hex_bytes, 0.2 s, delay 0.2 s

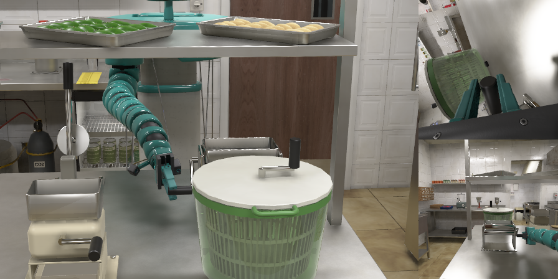R -97 640 1598, 28 34 -90, -3 94 35, 27. Camera 1612, 0 30 96, 100 0 0

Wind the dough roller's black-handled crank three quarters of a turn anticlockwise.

80A7838188AA8117D0C27
